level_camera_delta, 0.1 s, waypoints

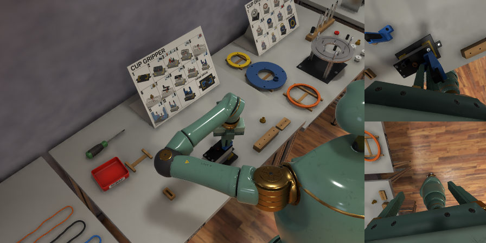R 756 952 880, 0 100 -1, 82 0 -57, 110. L 164 1061 791, 0 100 0, 100 0 6, 7. Base. Camera 1184, 0 76 65, 100 0 0

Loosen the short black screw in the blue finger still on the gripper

R500500500 L500499500500469500493 B500500500
